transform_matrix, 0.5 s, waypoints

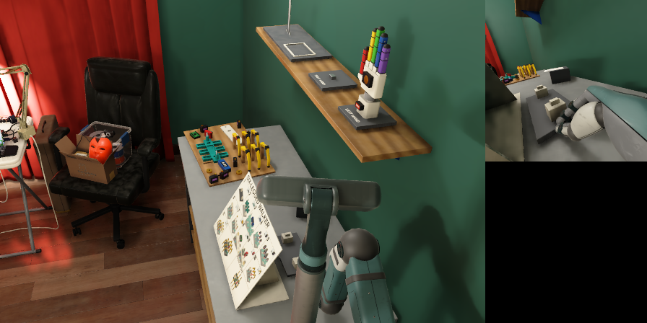R 297 539 21, -19 77 -61, 94 32 11, 0, tips 16 38 124, 21 49 125, 5 41 120. Base. Camera -463 -195 1258, 46 67 -58, 83 -56 0
matrix: -0.277 0.942 -0.190 0.297 0.555 0.319 0.768 0.539 0.784 0.107 -0.611 0.021; gripper: 0.000; thumb: 0.016 0.038 0.124; index: 0.021 0.049 0.125; middle: 0.005 0.041 0.120
base: 0.000 0.000 0.000

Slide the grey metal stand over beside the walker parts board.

matrix: -0.283 0.939 -0.197 0.310 0.552 0.327 0.767 0.584 0.784 0.108 -0.611 0.020; thumb: 0.015 0.047 0.122; index: 0.020 0.043 0.123; middle: 0.005 0.047 0.124
base: 0.000 0.000 0.001
